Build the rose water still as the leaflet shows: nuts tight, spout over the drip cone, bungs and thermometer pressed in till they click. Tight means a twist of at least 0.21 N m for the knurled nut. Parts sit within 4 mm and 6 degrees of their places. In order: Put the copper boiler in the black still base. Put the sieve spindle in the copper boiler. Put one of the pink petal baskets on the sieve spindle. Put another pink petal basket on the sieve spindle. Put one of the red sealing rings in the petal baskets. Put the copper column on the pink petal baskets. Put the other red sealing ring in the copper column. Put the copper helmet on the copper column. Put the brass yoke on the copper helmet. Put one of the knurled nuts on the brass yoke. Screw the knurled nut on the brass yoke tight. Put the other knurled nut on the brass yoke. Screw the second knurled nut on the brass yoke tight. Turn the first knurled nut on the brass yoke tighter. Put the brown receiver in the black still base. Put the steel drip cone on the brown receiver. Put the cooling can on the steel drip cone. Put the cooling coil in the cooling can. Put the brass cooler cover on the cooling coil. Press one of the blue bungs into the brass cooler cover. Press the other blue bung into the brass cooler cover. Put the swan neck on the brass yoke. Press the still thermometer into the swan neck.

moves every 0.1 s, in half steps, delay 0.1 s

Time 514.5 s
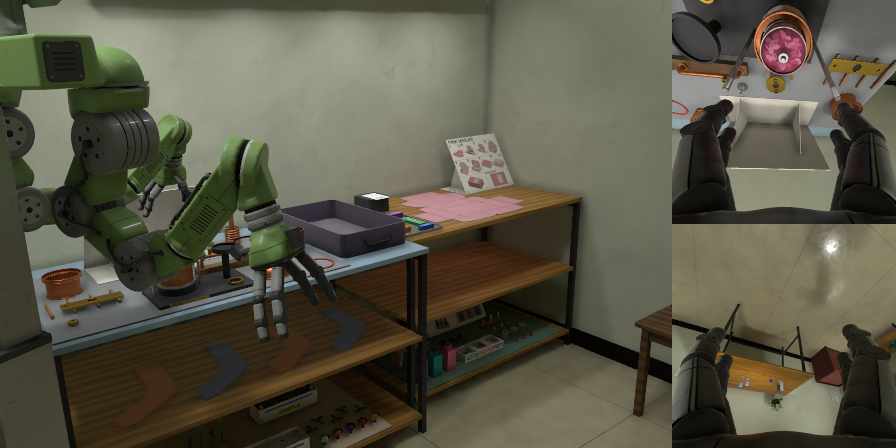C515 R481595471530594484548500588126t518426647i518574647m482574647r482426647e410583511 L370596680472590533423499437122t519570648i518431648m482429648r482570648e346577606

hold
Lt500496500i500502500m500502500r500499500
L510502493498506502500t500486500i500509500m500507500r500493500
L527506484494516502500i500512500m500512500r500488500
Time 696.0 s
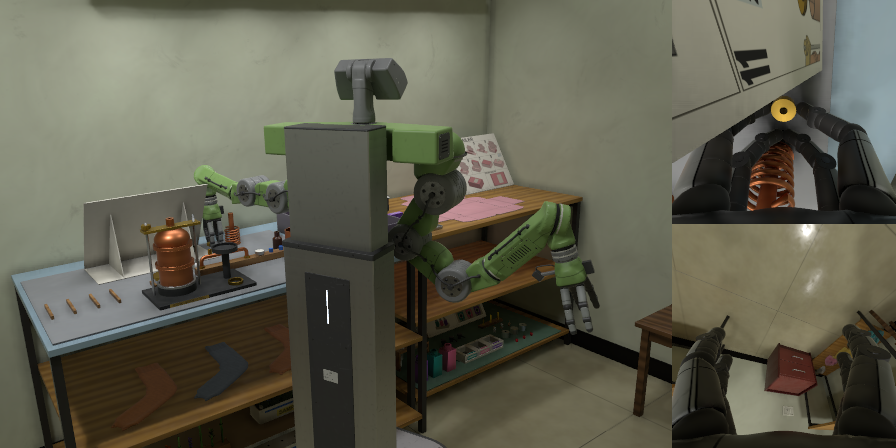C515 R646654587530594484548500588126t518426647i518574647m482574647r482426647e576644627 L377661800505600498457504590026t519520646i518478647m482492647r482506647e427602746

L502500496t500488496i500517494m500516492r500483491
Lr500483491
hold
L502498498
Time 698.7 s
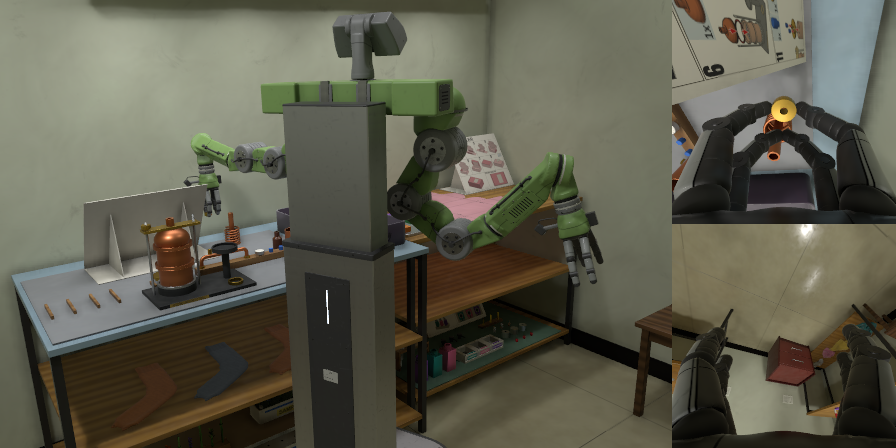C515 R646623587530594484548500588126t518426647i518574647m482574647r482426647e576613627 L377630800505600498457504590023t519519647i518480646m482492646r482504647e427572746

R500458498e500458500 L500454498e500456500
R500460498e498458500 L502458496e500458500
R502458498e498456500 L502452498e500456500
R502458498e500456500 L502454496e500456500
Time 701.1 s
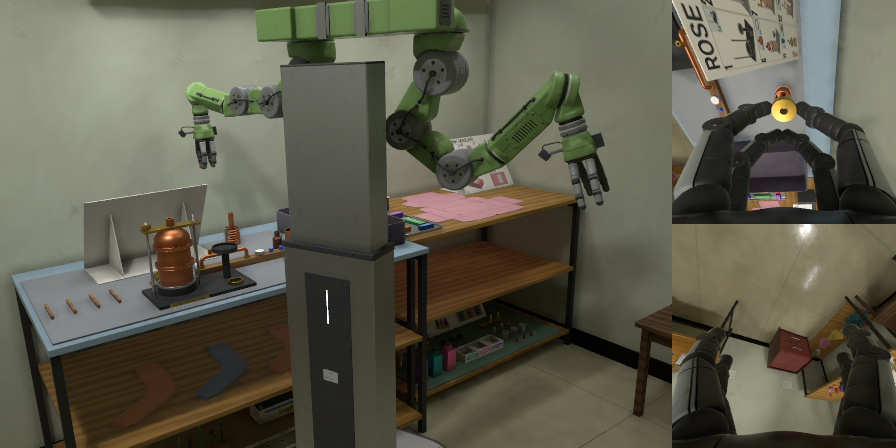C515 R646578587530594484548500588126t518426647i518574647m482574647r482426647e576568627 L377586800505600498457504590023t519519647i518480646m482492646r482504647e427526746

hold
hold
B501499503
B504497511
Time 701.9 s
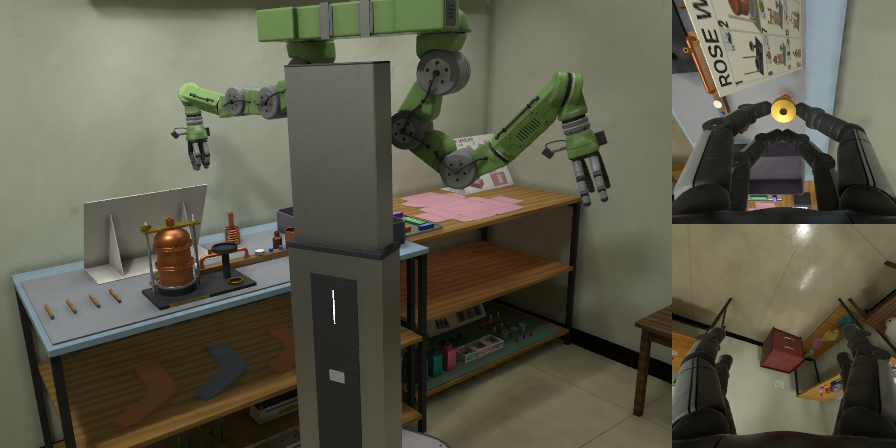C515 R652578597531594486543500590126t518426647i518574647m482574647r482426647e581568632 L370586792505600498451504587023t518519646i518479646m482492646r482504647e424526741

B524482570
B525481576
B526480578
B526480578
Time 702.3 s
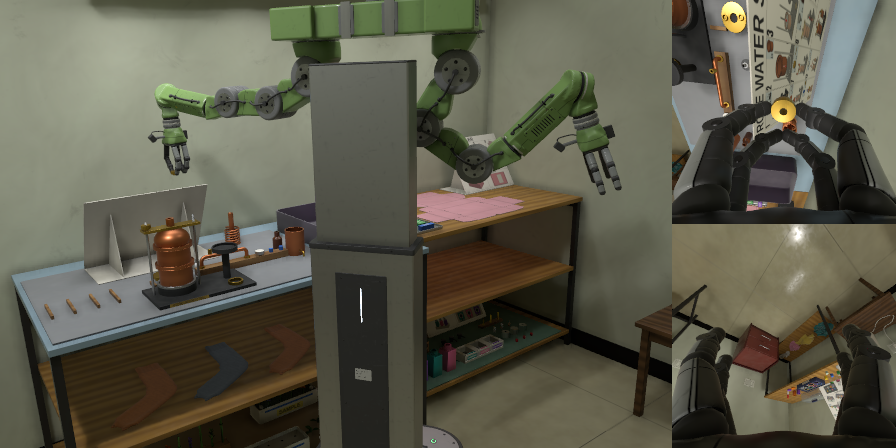C515 R670578629533594492524500597126t518426647i518574647m482574647r482426647e592568649 L356585766505600499435504576023t518519646i518479646m482492646r482504647e418526727

B525481575
B522483570
B520485561
B516487550
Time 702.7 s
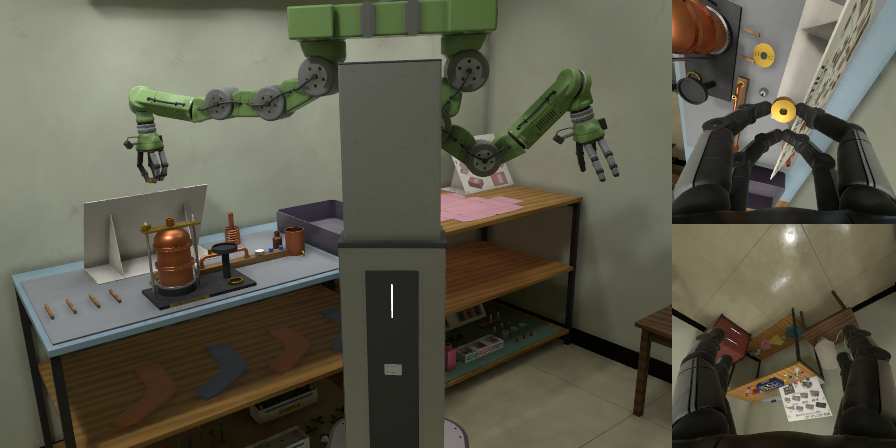C515 R682578668534594499503500600126t518426647i518574647m482574647r482426647e601568671 L345586735505600500420504560023t518519646i518479646m482492646r482504647e414526709

B512490537
B507494524
B504497510
hold
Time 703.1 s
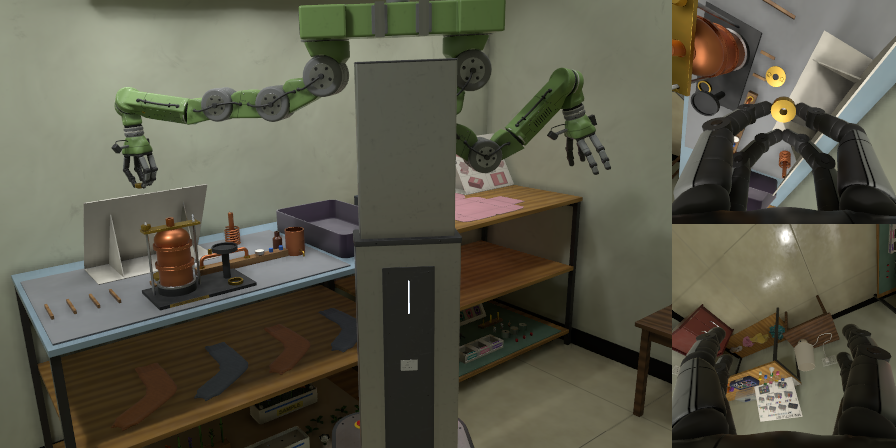C515 R684578690534594503492500600126t518426647i518574647m482574647r482426647e604568683 L342586717505600501414504551023t518519646i518479646m482492646r482504647e414526699

Lt501495499i499507498
hold
hold
Li499507498
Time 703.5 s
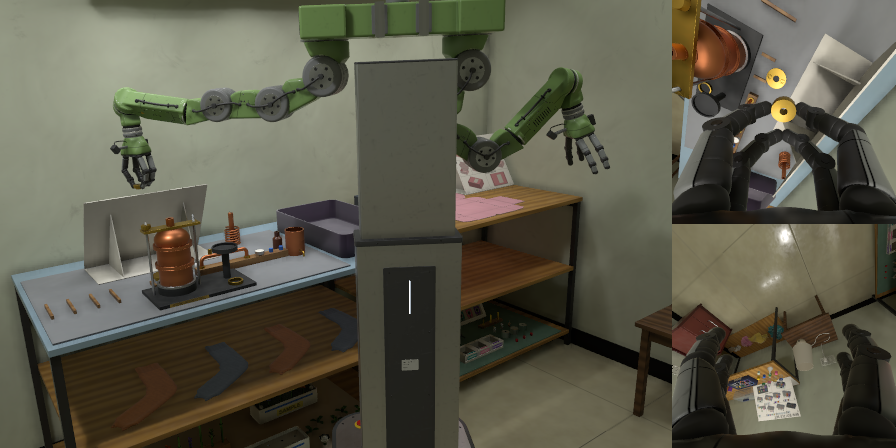C515 R684578690534594503491500600126t518426647i518574647m482574647r482426647e604568684 L342586716505600501414504550023t519519646i518479646m482492646r482504647e414526699

Li499507498
Li499507498
hold
hold
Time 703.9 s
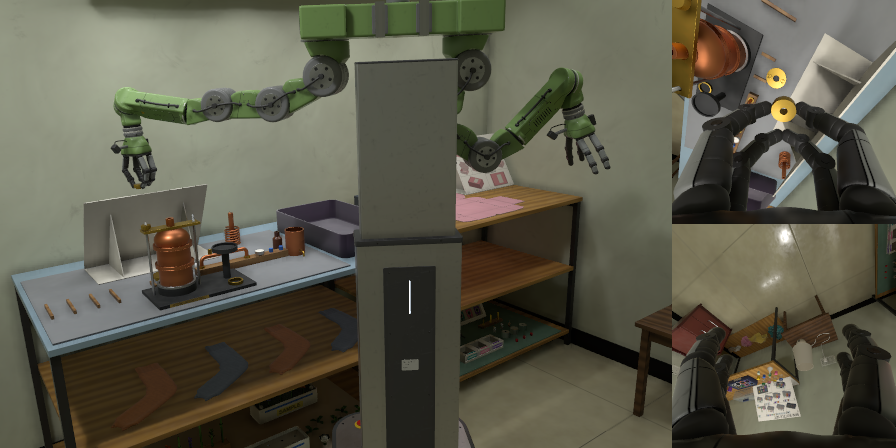C515 R684578690534594503491500600126t518426647i518574647m482574647r482426647e604568684 L342586717505600501414504551023t519519646i518479646m482492646r482504647e414526699

L510500495500482500500
L521504491498462502500
L535508486496434502500
L545508481494412502500t500494498i499509498m500509497r500490496
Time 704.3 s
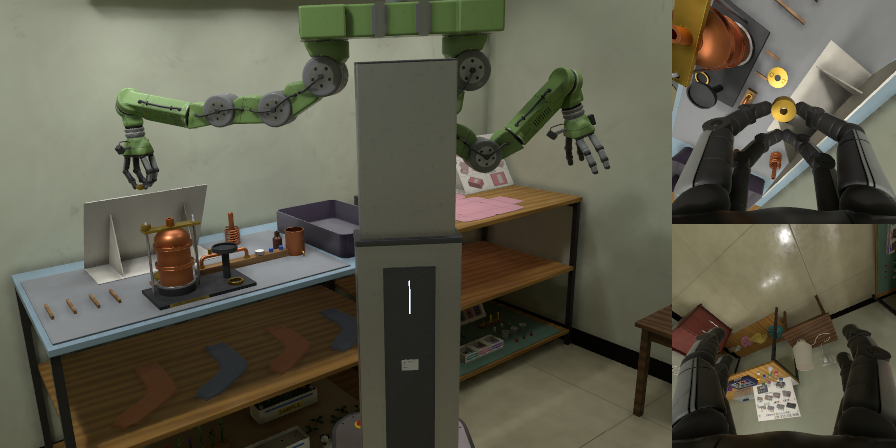C515 R684578690534594503491500600126t518426647i518574647m482574647r482426647e604568684 L344587716504600501406504534023t519519646i518479646m482492646r482504647e416530699

L551510477494396500500t500492497i499511497m500511495r500489494
L551512477494390500500t500491497i499512497m500512495r500487494
L548510475496390502500t500490496i499514495m500514493r500486492
L542510474496390504500t500489496i499516495m500516493r500484492
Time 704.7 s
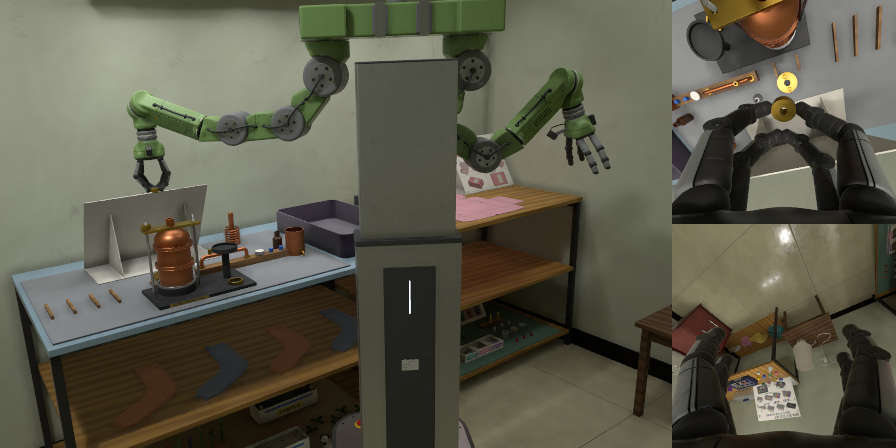C515 R684578690534594503491500600126t518426647i518574647m482574647r482426647e604568684 L354589712502600500407502462022t519518646i518480647m482492646r482504646e425543696

L540508472496388504500i499517494m500516492r500484491
L538506474498388504500i499517494
L538504474500390506500i499516494
L538506474502390506500i499516495
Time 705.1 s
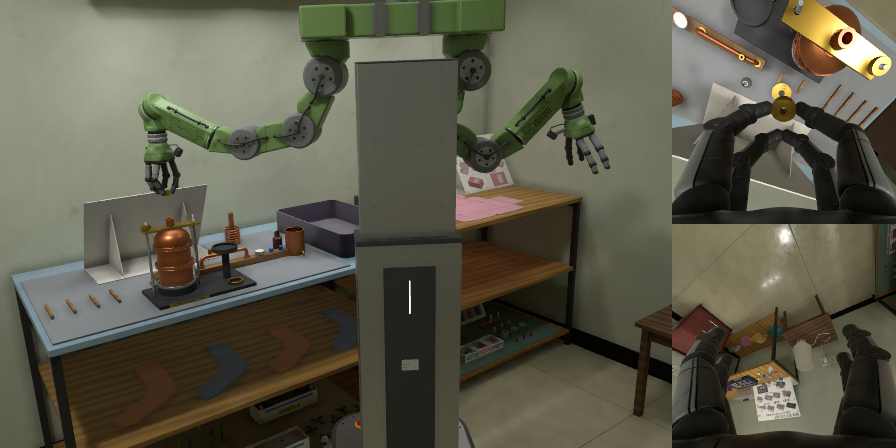C515 R684578690534594503491500600126t518426647i518574647m482574647r482426647e604568684 L362590707499600499461498408022t519518646i518480647m482493646r482503646e433554694

L536504472502390506500
L534504470504390506500
L536502470504388504500
L538502470506390504500
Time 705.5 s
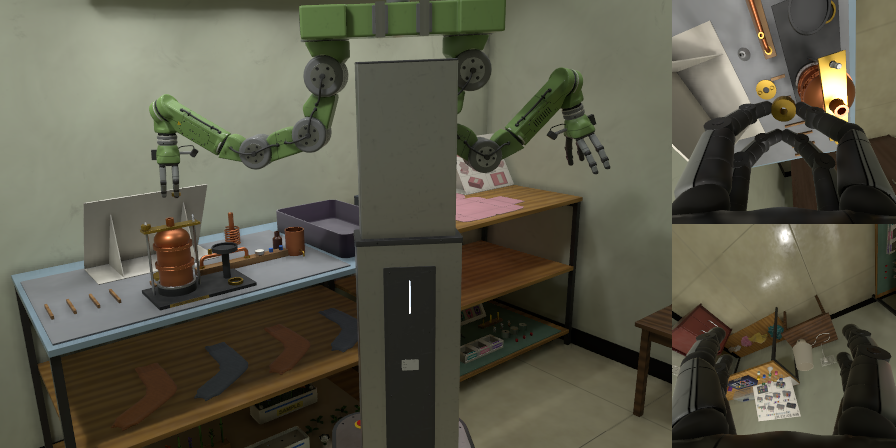C515 R684578690534594503491500600126t518426647i518574647m482574647r482426647e604568684 L369592701494600498538501408022t519518646i518480647m482493646r482503646e440560691

L538502468506390504500
L540500466506390502500
L544500465504390500500
L550502463504390498500
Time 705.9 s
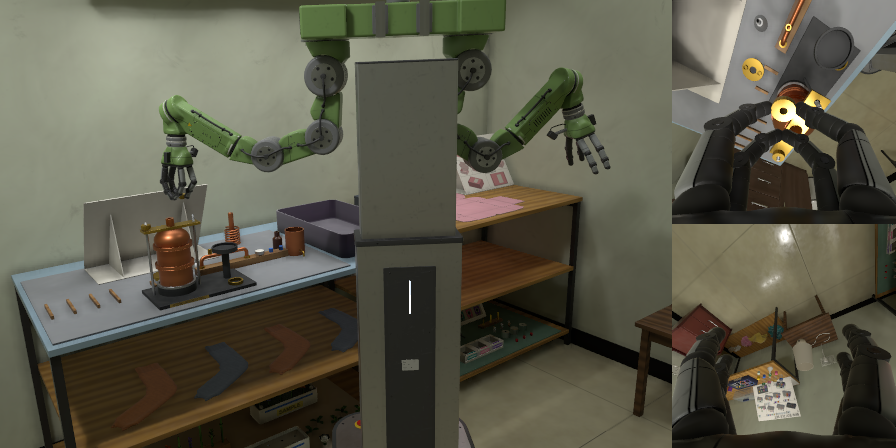C515 R684578690534594503491500600126t518426647i518574647m482574647r482426647e604568684 L377592695493600497592505462022t519518646i518480647m482493646r482503646e449562688

L552504461504390496500
L548506461502396496500
L538514466500416498500
L526522475500440498500
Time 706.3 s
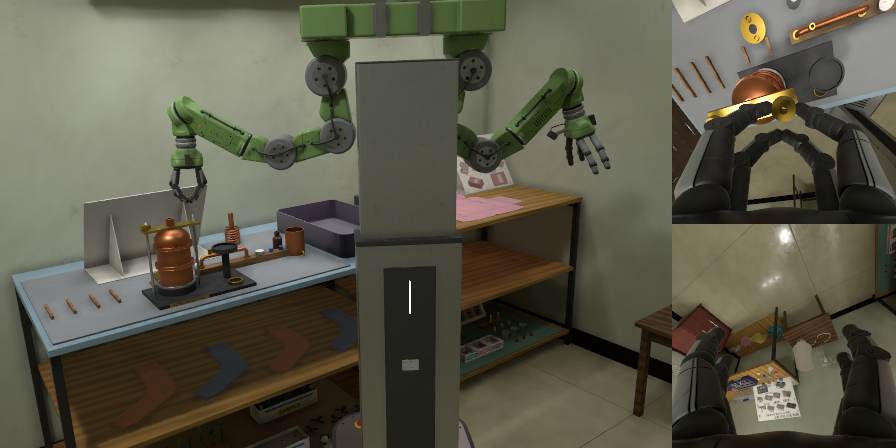C515 R684578690534594503491500600126t518426647i518574647m482574647r482426647e604568684 L387593687497600496593504535022t519518646i518480647m482493646r482503646e458560684

L513534489500468498500
L506540496498488498500
L502528500
L500508502500500500500
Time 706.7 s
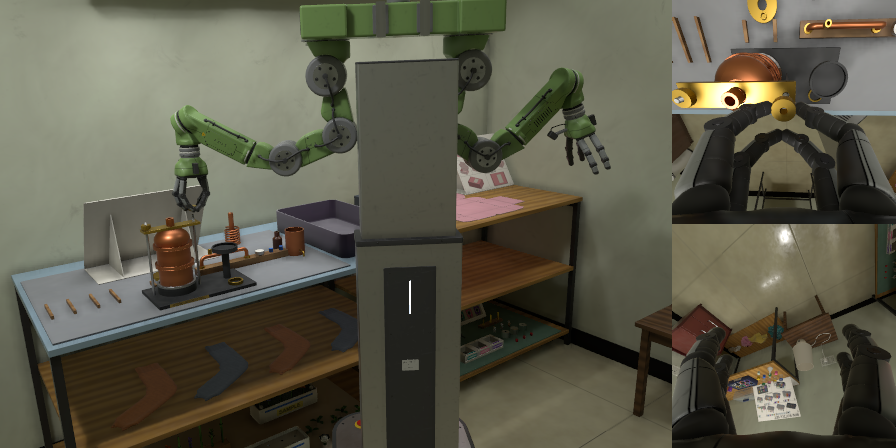C515 R684578690534594503491500600126t518426647i518574647m482574647r482426647e604568684 L389600684499600495584503554022t519518646i518480647m482493646r482503646e462565683

L500498500
hold
hold
Le514472499
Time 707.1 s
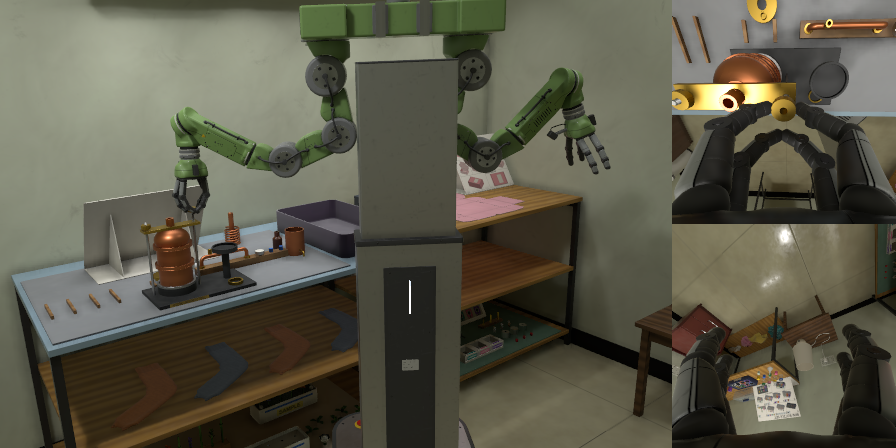C515 R684578690534594503491500600126t518426647i518574647m482574647r482426647e604568684 L389600684499600495584503554022t519518646i518480647m482493646r482503646e462566683

Le514472499
Li499516494e514472499
Le514472499
Le514472499
Le514472499
Le514472499
L500500500
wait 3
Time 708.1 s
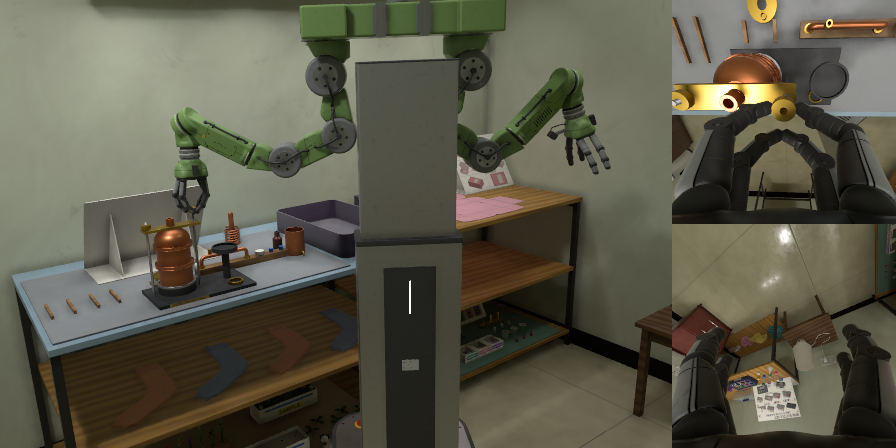C515 R684578690534594503491500600126t518426647i518574647m482574647r482426647e604568684 L389600685499600495584503554022t519518646i518480647m482493646r482503646e461566683

hold
L502500498498500500500
L502502498
L502506498
L500506498e502502500
L500508498e502500500
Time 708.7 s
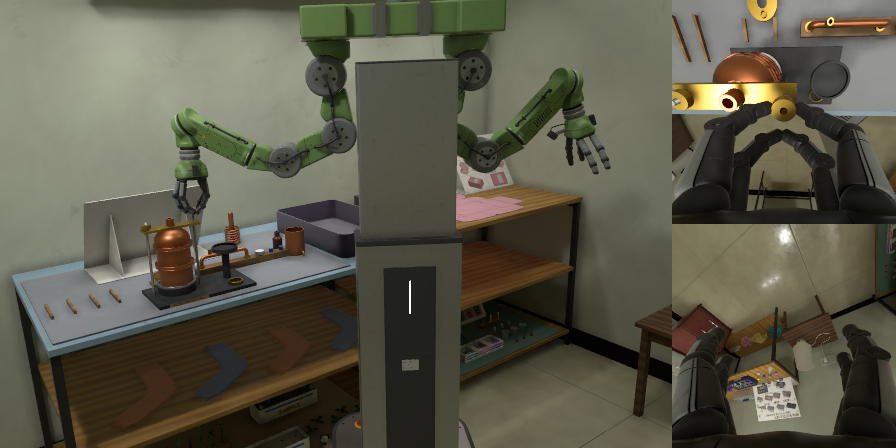C515 R684578690534594503491500600126t518426647i518574647m482574647r482426647e604568684 L389601684499600494584504554022t519518646i518480647m482493646r482503646e462567684

L500506500e502502500
L502508500e502504500
L502498500
hold
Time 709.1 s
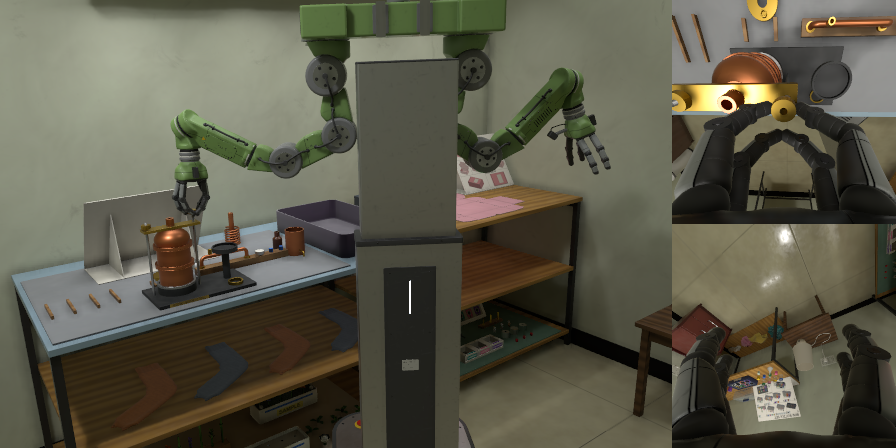C515 R684578690534594503491500600126t518426647i518574647m482574647r482426647e604568684 L389602684499600494584504554021t519518646i518480646m482493646r482503646e462567683

hold
hold
hold
hold
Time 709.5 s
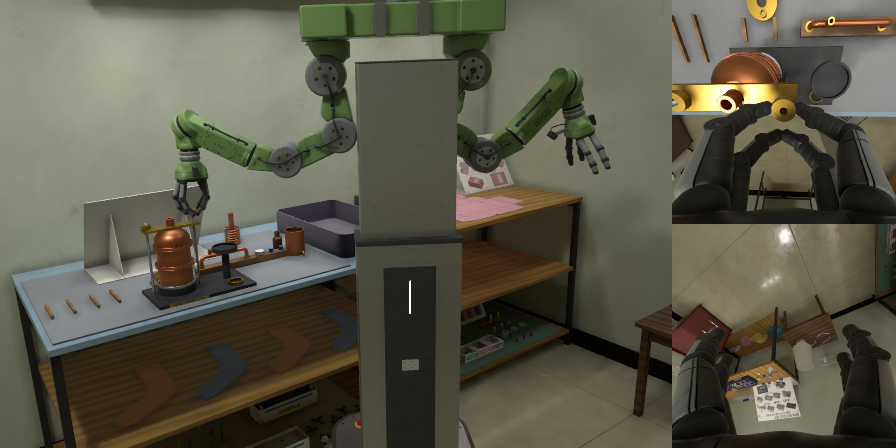C515 R684578690534594503491500600126t518426647i518574647m482574647r482426647e604568684 L389602684499600494584504554022t519518646i518480647m482493646r482503646e462566683

L500496500498500500500
L502492500
L502494500498500500500
hold
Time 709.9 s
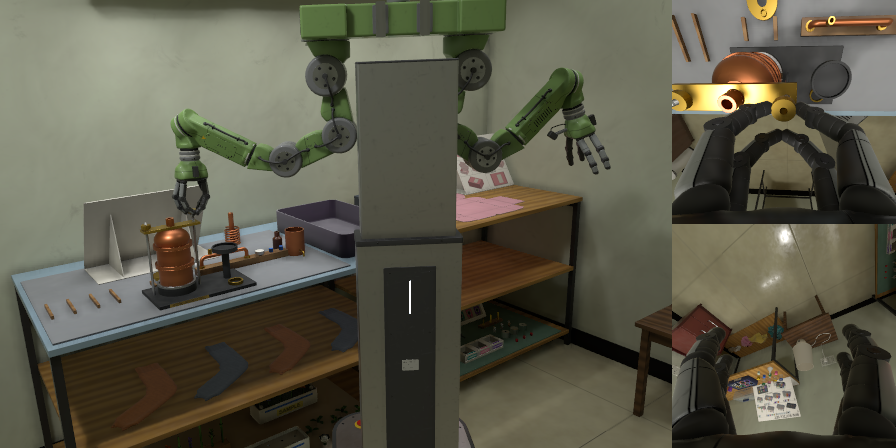C515 R684578690534594503491500600126t518426647i518574647m482574647r482426647e604568684 L389601684499600493584504554022t519518646i518480647m482493646r482503646e462566684

hold
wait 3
L502500500502500500500
L502504500
L502506500
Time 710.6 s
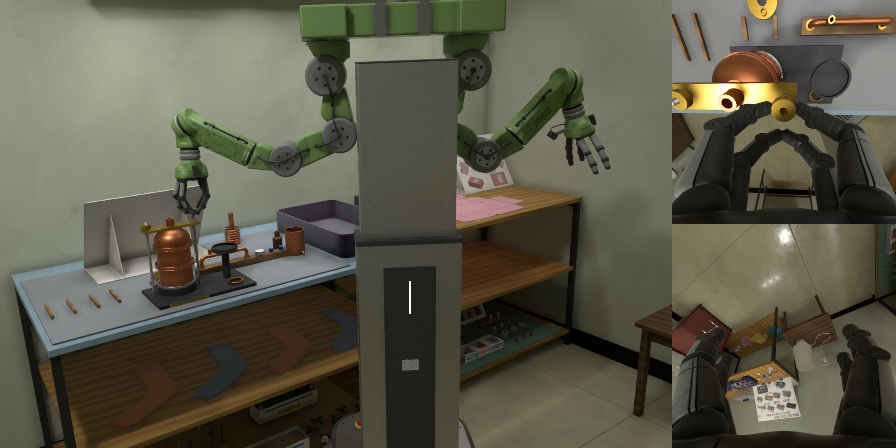C515 R684578690534594503491500600126t518426647i518574647m482574647r482426647e604568684 L389601684499600493584504554022t519518646i518480647m482493646r482503646e462566684

L502506500
L500506500
hold
L500502498
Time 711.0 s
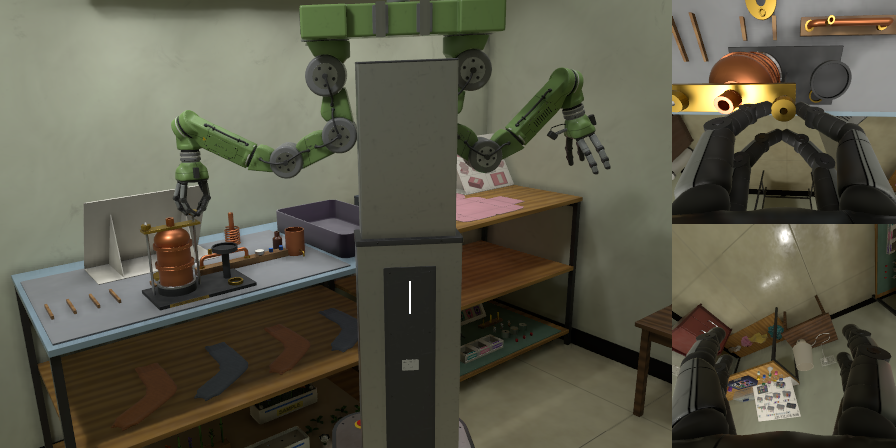C515 R684578690534594503491500600126t518426647i518574647m482574647r482426647e604568684 L389603685499600494584504554022t519518646i518480647m482493646r482503646e462567684

hold
hold
L502498500
L502506500
L500518502
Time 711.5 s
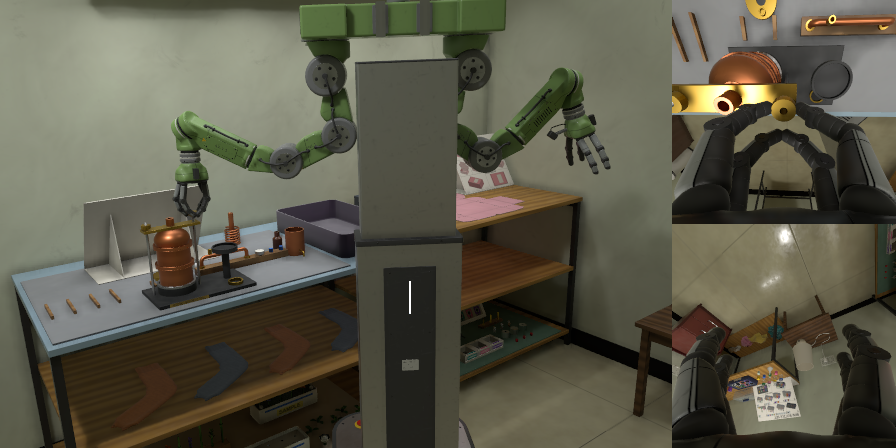C515 R684578690534594503491500600126t518426647i518574647m482574647r482426647e604568684 L389603684499600494584504554022t519518646i518480647m482493646r482503646e462567684

L500522502
hold
hold
hold
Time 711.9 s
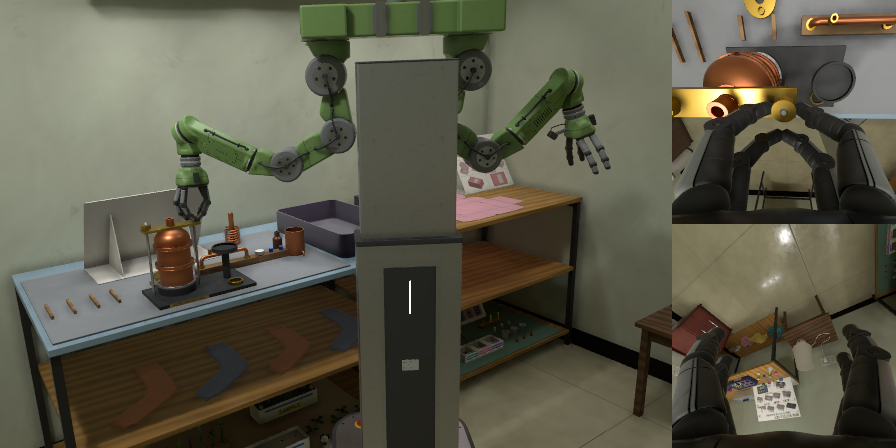C515 R684578690534594503491500600126t518426647i518574647m482574647r482426647e604568684 L389606685499600494584504554021t519518646i518480646m482493646r482503646e462569684

hold
L498500498500522500500
L494500496500548500500
L488500495500578500500
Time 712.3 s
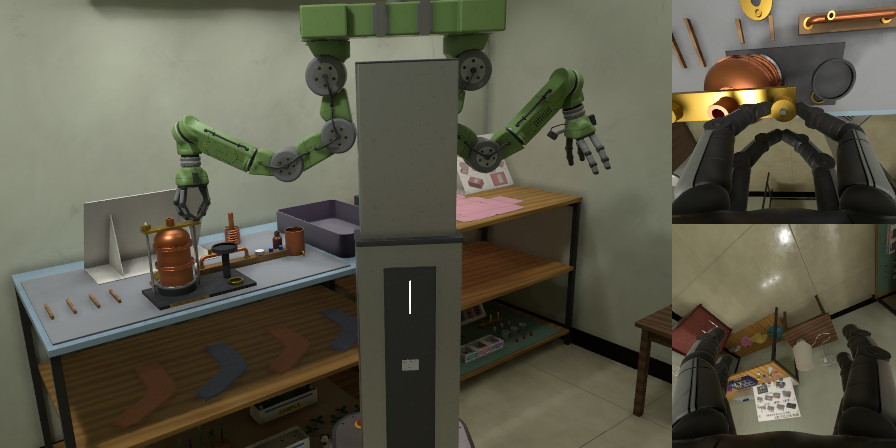C515 R684578690534594503491500600126t518426647i518574647m482574647r482426647e604568684 L389606684499600494589504545022t519518646i518480646m482493646r482503646e462569684

L486502495500600500500
L484502499500612500500e502484496
L482502501500616500500
L484502505500614500500
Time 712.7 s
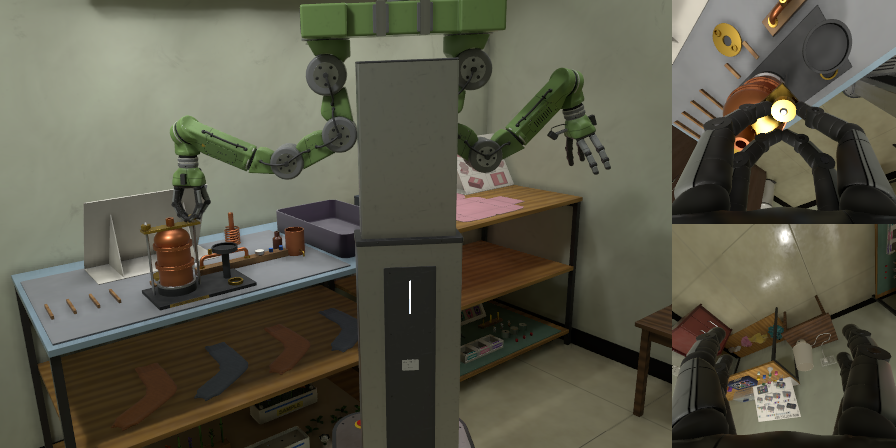C515 R685578690534594503491500600126t518426647i518574647m482574647r482426647e604568684 L386606684495600496597504476022t519518646i518480646m482493646r482503646e462567683

L485504509500614502500
L489502511500614502500
L493500514500614500500
L495502516500614500500
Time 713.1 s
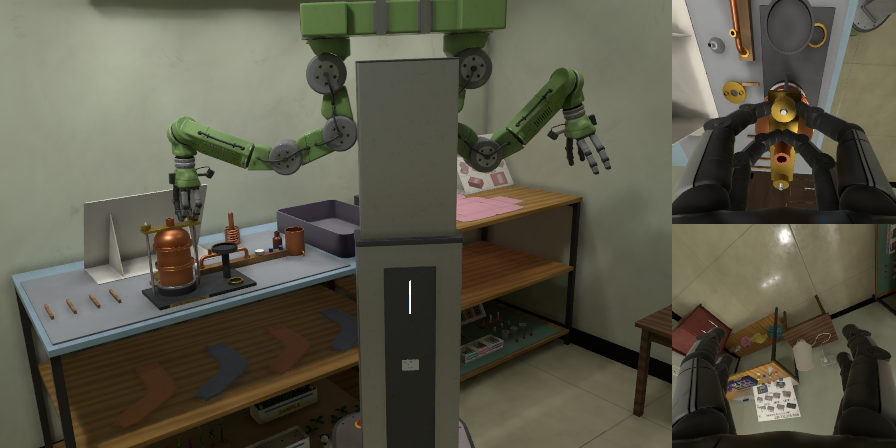C515 R685578690534594503491500600126t518426647i518574647m482574647r482426647e604568684 L383606686494600501549504413021t519518646i518480646m482493646r482503646e461564683

L497502518500614500500
L501502518500614500500
L505502516500614500500
L509502517500616500500
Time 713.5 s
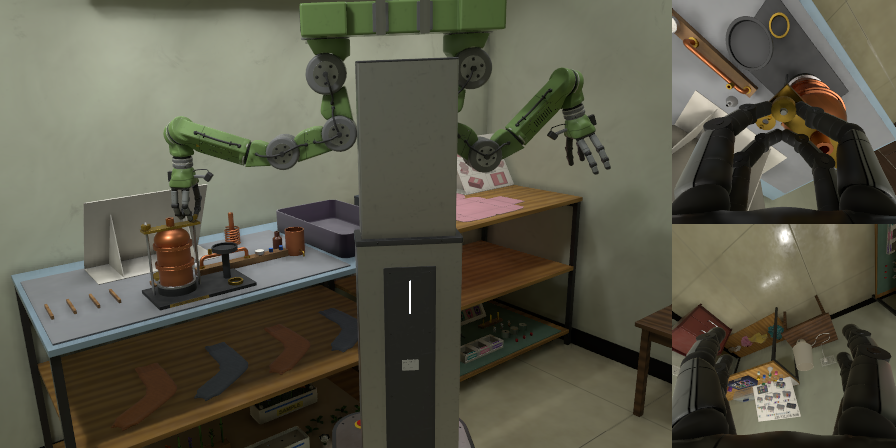C515 R684578690534594503491500600126t518426647i518574647m482574647r482426647e604568684 L383606689497600505470504405021t519518646i518480646m482493646r482503646e460560683

L511502515500616500500
L515500513500614500500
L517500509502614500500
L520500507502614500500
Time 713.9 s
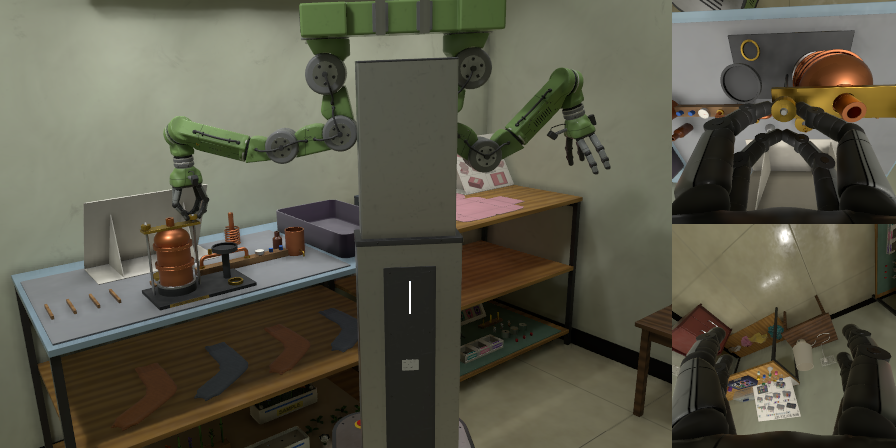C515 R684578690534594503491500600126t518426647i518574647m482574647r482426647e604568684 L385606692502600505410504457021t519518646i518481646m482493646r482503646e460556684

L520500505500614500500e508492502
L520500501500614500500e508502502
L520500497500614500500e510506503
Re500502500 L518500493500614500500e510500501
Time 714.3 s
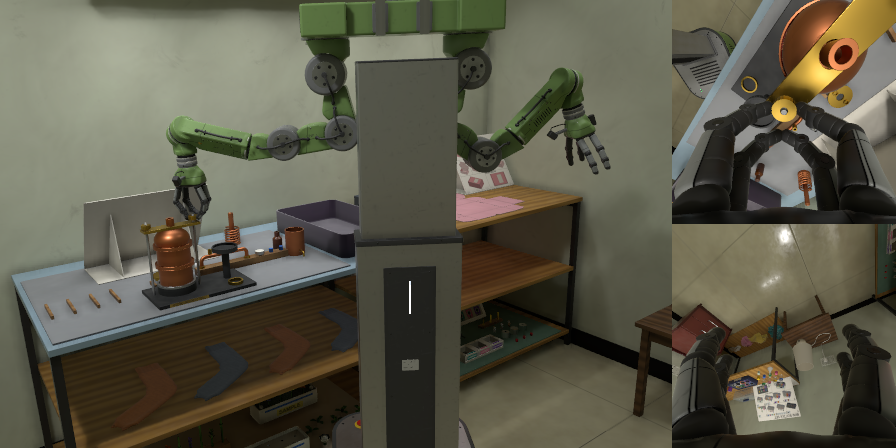C515 R684578690534594503491500600126t518426647i518574647m482574647r482426647e604568684 L389606692505600503407504536021t519518646i518481646m482493646r482503646e461554684

L517498489500614500500e510504501
L513498487500614498500e508506500
L509500487500614500500e508508498
L507500484500614500500e510506499
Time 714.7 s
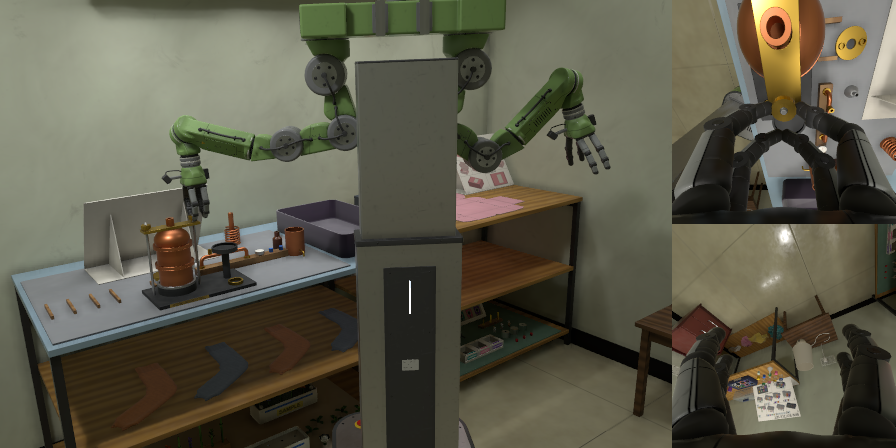C515 R684578690534594503491500600126t518426647i518574647m482574647r482426647e604568684 L391606690506600498462504592021t519518646i518481646m482493646r482503646e463555684

L503498484500610500500e510504499
L501498486498592500500
L499500490498568500500
L500500496500538500500
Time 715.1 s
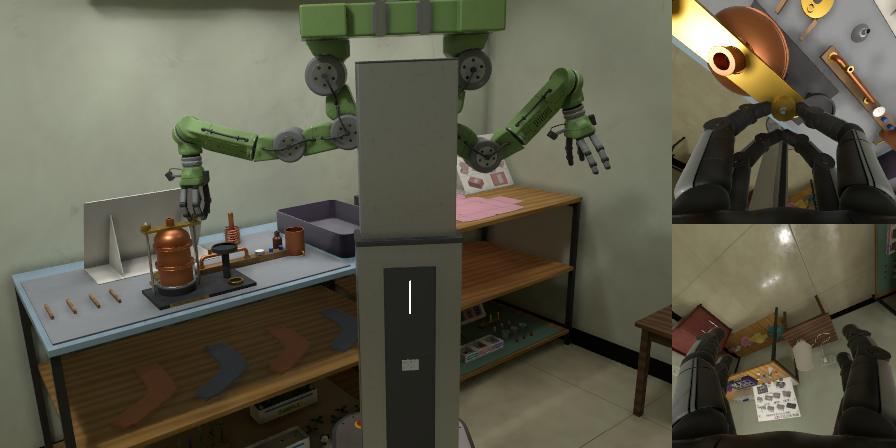C515 R684578690534594503491500600126t518426647i518574647m482574647r482426647e604568684 L391607687503600495531504595021t519518646i518480646m482493646r482503646e465555684

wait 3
Lt500495498i500509497m500508496r500492496
Lt500499500i500500501m500501500r500499500
Lt500501500i500499500m500499500r500501500
Lt500502500i500499500m500498500r500501500
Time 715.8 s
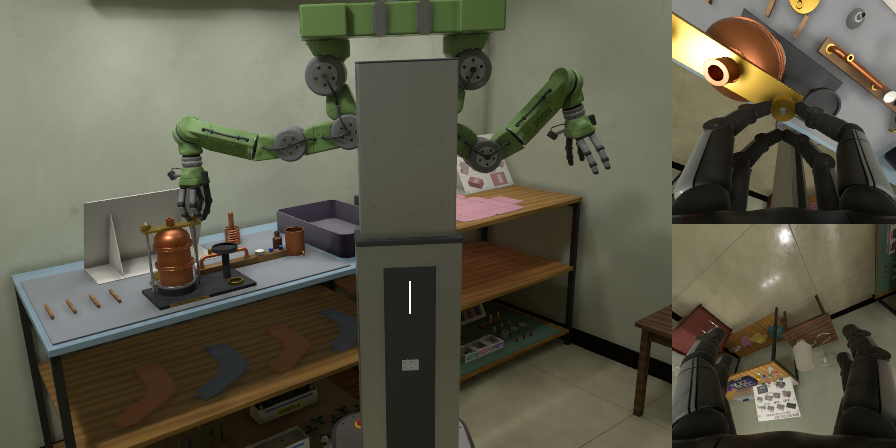C515 R684578690534594503491500600126t518426647i518574647m482574647r482426647e604568684 L391606687502600495541504591023t519518646i518478647m482492647r482504647e466555684

L500500498t500503499i500499499r500502499
Lt500503500i500498500m500498500r500502500
Lt500508501i500492500m500488500r500513500
L502498500500496500500i500494500m500485500r500518500
L504498502500478500500t500504501i500497500r500517500
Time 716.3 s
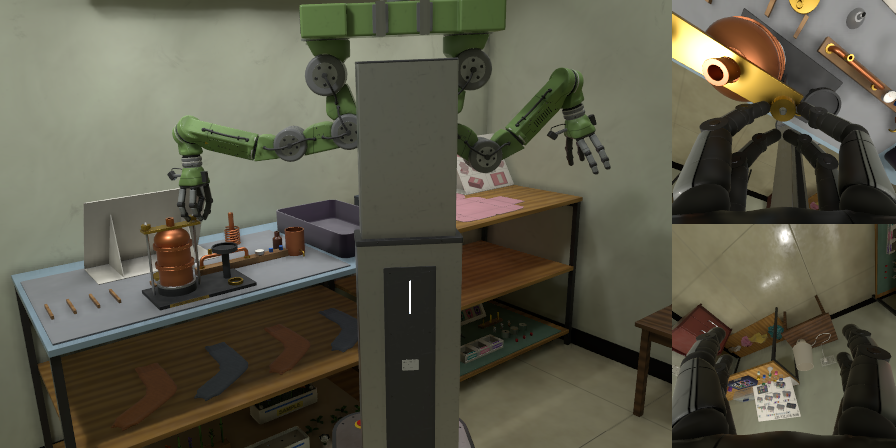C515 R684578690534594503491500600126t518426647i518574647m482574647r482426647e604568684 L391607686502600495541504591031t519522646i518475647m482488647r482508646e466555684

L504496506500452500500t499499500i500501500
L501494512500420500500i500503500
L499490514500398500500i500503500
L497492514500386502500
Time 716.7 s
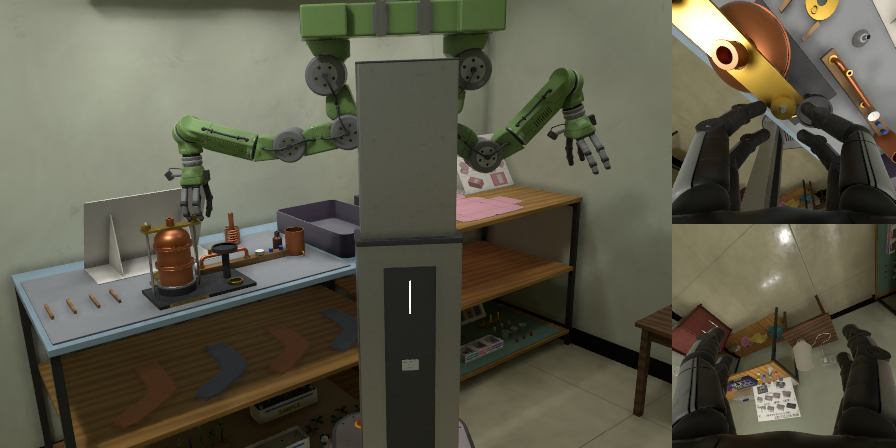C515 R684578690534594503491500600126t518426647i518574647m482574647r482426647e604568684 L392606688504600496510504599036t518525647i518473647m482475647r482525647e465556684

L493492514500384502500
L491496512502384502500
L489498511502384502500
L487500509500382500500e486516501
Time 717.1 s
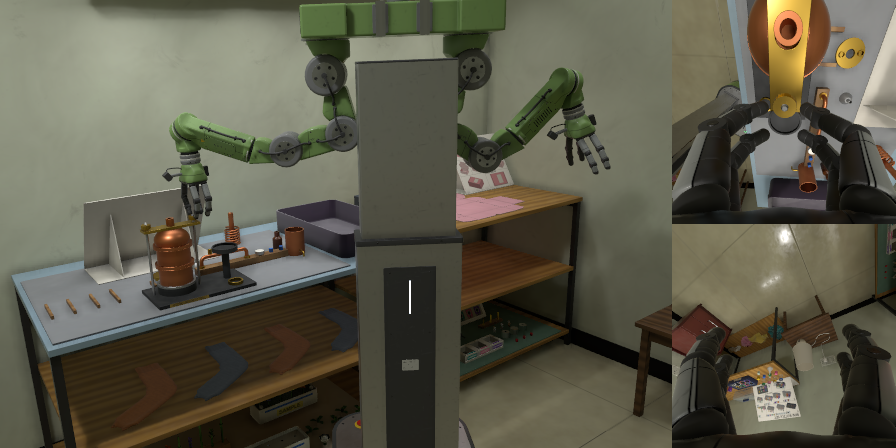C515 R684578690534594503491500600126t518426647i518574647m482574647r482426647e604568684 L391605691505600500434503575034t518525647i518475647m482475647r482525647e462559684

L484498507500382500500e486508501
L482498503498382502500e488506499
L482500499498384502500
L484498495500384500500
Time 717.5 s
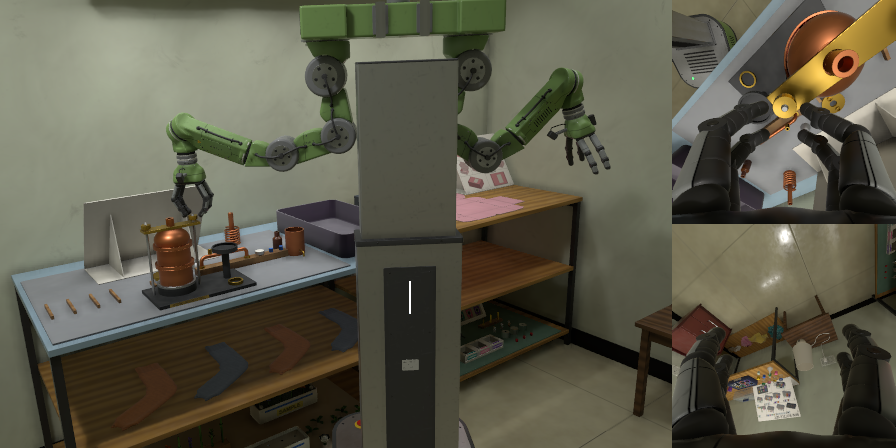C515 R684578690534594503491500600126t518426647i518574647m482574647r482426647e604568684 L387605692503600503400503501034t518525647i518475647m482475647r482525647e459562685

L485498491500382500500e490510497
Re500498500 L487498489498382500500e492504498
L489500487498382500500
L491500485498384500500e496508498
